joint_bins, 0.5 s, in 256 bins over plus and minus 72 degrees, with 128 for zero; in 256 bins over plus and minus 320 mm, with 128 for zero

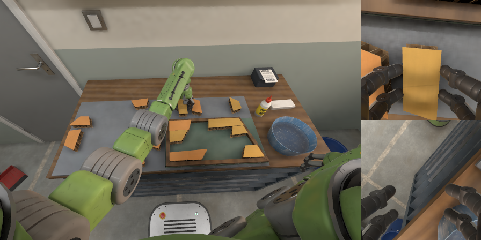R joints 66 -35 96 54 116 153 8, 229 -528 109, 0 0 -100, 75 66 0, 64, tips 18 -40 147, 18 40 147, -18 40 147, -18 -40 146. L joints -23 50 11 35 40 -119 -23, 635 -41 45, 0 0 -100, -7 100 0, 46, tips 18 31 146, 18 -31 147, -18 -31 147, -18 32 146. Torso joints 749. Base. Head -3 56. Camera 104 -5 704, 55 -2 -83, -5 -100 0

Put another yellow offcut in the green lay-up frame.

128 128 128 128 128 128 128 129 128 128 128 128 128 128 128 128 128 128 128 128 128 126 132 129 131 124 131 57 128 125 127 128 133 127 128 133 127 128 123 127 128 128 128 128 128 128
